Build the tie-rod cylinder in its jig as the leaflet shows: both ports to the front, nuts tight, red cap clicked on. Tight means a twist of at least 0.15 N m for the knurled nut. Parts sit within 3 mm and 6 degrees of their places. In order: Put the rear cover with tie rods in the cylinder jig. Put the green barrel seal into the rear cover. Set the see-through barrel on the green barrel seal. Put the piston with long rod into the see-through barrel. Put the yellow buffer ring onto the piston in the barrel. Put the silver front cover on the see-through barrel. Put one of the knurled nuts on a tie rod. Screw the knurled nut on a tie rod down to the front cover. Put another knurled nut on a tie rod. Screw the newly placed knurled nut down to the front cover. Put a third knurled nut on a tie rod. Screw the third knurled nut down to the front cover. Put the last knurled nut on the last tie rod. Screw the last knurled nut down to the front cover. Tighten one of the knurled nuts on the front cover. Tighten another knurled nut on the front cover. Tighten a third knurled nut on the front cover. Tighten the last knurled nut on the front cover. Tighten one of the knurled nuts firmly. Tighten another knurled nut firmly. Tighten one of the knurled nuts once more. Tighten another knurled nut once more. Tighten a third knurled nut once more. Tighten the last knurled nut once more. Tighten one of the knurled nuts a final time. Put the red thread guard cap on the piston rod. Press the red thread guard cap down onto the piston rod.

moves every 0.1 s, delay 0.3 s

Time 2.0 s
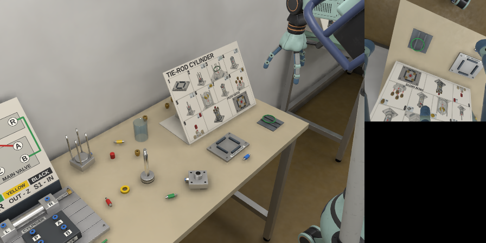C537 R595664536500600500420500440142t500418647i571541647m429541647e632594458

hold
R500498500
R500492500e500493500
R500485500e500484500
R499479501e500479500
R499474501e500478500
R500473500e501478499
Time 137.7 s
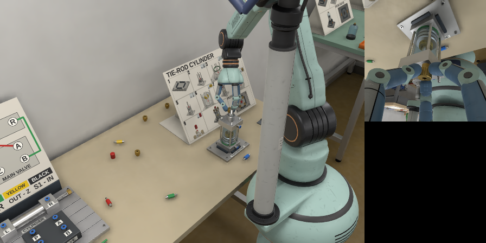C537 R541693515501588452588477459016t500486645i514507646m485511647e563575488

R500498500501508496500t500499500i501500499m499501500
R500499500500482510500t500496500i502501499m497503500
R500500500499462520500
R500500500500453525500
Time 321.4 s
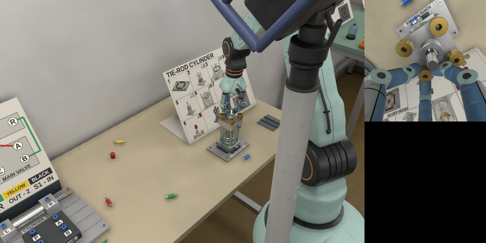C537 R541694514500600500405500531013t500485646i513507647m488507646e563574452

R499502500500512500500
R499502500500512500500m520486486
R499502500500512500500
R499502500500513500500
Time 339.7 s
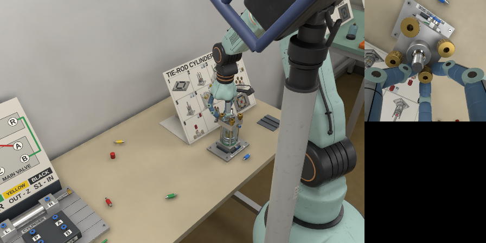C537 R533694506500600500431500427021t500481645i516509645m484509645e561573448

R500499500500475500500t500507501i495497501m506497501
R500500500500486500500t500502499i499499499m503499499
Rt500509496i490493495m511494495
Rt500515492i482489489m518489489
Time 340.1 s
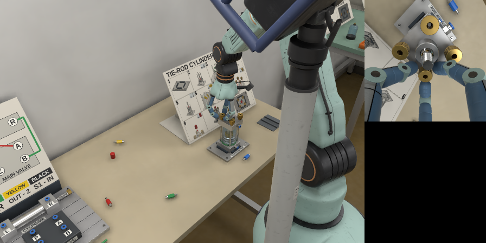C537 R533694506500600500463500407023t500481647i516510646m483510647e561573447

Rt500515493i482489489m518489489
R500499500i482489490
hold
R500501500t500514493i482489489m517490489
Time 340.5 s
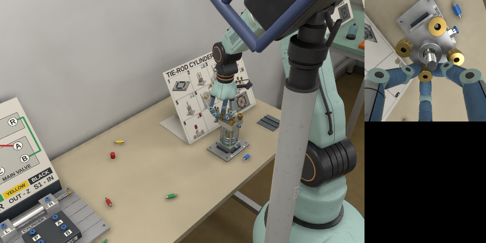C537 R533694506500600500466500406013t500485645i513508645m488507645e561573447

R500502500500502500500t500515492i481489488m518489489
R500502500500509500500t500516492i480489487m519489488
R500503500500516500500
R500502500500520500500
R500502500500520500500
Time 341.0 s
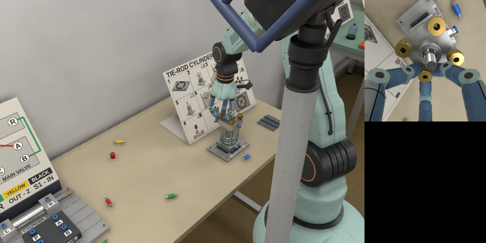C537 R533694506500600500461500408013t500485645i513508645m488507645e561573448

R500502500500520500500
R500502500500517500500
R500502500500510500500
hold
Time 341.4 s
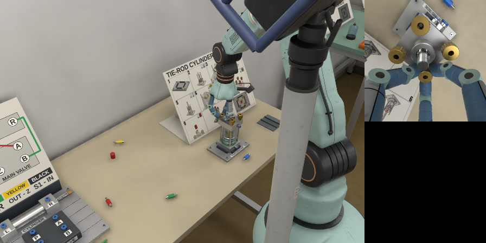C537 R533694506500600500434500425013t500485645i513508645m488507645e561573447

hold
hold
hold
hold
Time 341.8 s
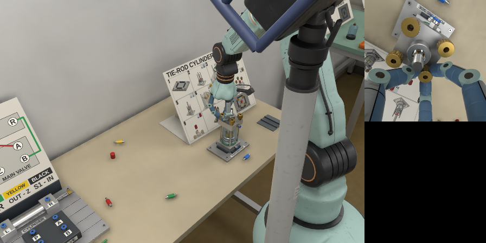C537 R533694506500600501430500429015t500484646i514509645m487508645e561573447

hold
hold
Rt500511495i485492492m513492493
Rt500503499i495497498m504497498
Rt500499500i501501500m499501500
Rt500497500i503502500m497502500
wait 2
Rt500499500
Rt500498501i502500501m498501501
R500500500500497500500t500497501i502501501m497501501
R500499500500487500500i502501501m497501501
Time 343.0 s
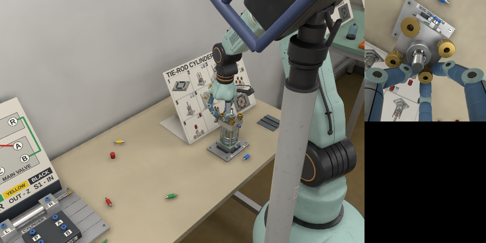C537 R533694506500600500430500429021t500482646i516510645m485509645e560573448

R500497500500477500500t500498500i502501501m498501501
R500497500500472500500
R500499500500474500500t500507500i495497500m505497500
R500500500500485500500t500502499i498498499m502499499
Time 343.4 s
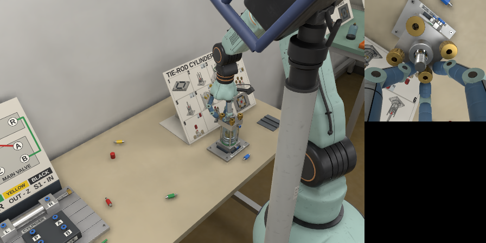C537 R533694506500600500449500414026t500479646i518511646m482510646e561573447

R501500500500495500500t500508497i490493495m510494495
Rt500514493i482489490m518490490
R500500500t500512495i485491492m515491492
hold
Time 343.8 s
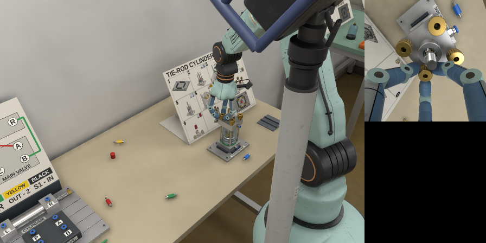C537 R533694506500600500466500406017t500483645i514509645m486508645e561573447

Ri486491492
R500501500t500511495i485491492m514492492
R500502500500502500500i485491491
R500503500500513500500i484491491m515491492
R500503500499523500500t500513493i482490489m517490490
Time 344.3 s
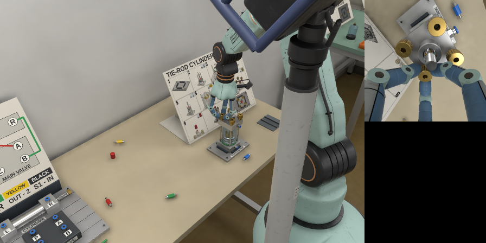C537 R533694506500600500466500406014t500485645i513508645m487507645e561573447

R500503500499528500500t500515492i480489487m519489488
R500503500500527500500
R500502500500517500500
hold
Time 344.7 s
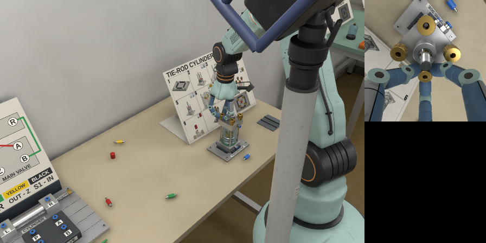C537 R533694506500600500442500419013t500485645i513508645m488507645e561573448

hold
R500503500500501500500t500511495i486492492m514492492
Rt500503499i496497498m504497498
Rt500499500i501501500m499501500
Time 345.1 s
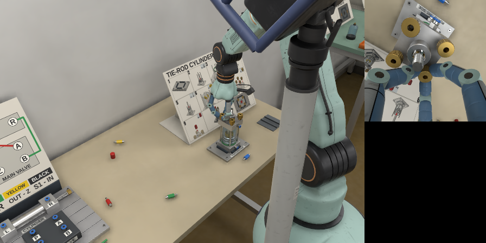C537 R533694506500600500430500428013t500485645i513508645m488507645e561573447

Rt500497500i502501500m497501500
Ri502501500m498501500
R500501500
R500499500500497500500
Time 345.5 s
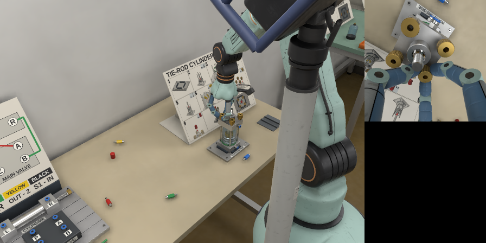C537 R533694506500600500430500429017t500483645i515509645m486509645e561573448

R500498500500487500500t500499500i501501500m499501500
R500498500500477500500t500498501i502501501m498501501
R500498500500472500500t500497501i503501501m497502501
R500499500500474500500t500504501i496498501m503498501
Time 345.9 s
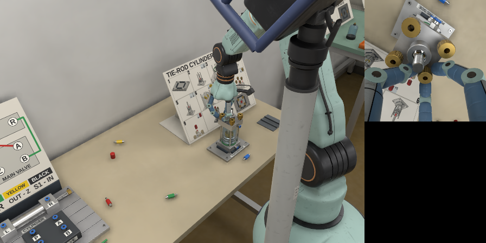C537 R533694506500600500436500423020t500482645i516509645m485509645e561573448

R500499500500484500500t500501500i499499500m501499500
R501500500t500507497i492494496m509495496
Rt500513493i484490490m517490490
Rt500512495i485491492m515491492
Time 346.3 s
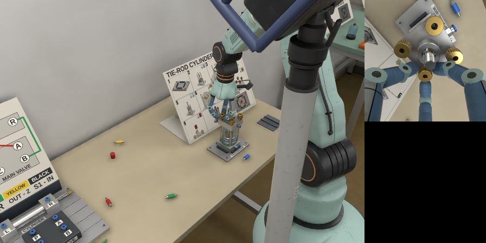C537 R533694505500600500466500406019t500482646i515509646m485509646e561573447

Ri487492493
R500500500m513492493
R500501500
R500502500500501500500
R500503500500508500500
R500503500500516500500t500512494i485491491m515490491
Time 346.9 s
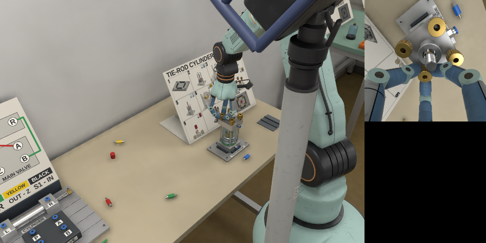C537 R533694505500600500466500406014t500485645i512508645m487508645e561573447

R500503500500519500500t500514493i483490489m517489489
R500502500500519500500t500515492i481489488m519487488
R500502500500519500500i480490488
R500502500499518500500m517487488
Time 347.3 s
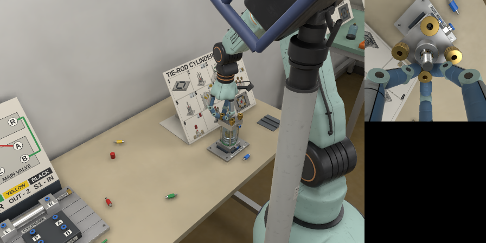C537 R533694506500600500449500414013t500485645i513507645m488508645e561573447

R500502500499512500500i479492488
hold
hold
hold
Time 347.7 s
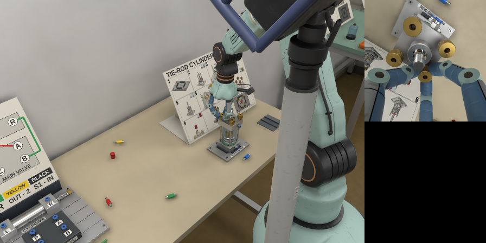C537 R533694506500600500430500428013t500485645i513506645m489508644e561573448

hold
Ri479493488m516486488
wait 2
Rt500511495i485495492m512490492
Rt500503499i495498498m504497498
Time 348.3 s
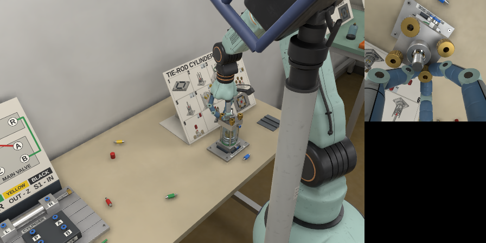C537 R533694506500600500430500428013t500485645i513507645m489508644e561573448

Rt500499500i501500500m499501500
Rt500497500i503501500m497501500
Rm498501500
Ri501501500
hold
Rt500498501i501502501m497501501
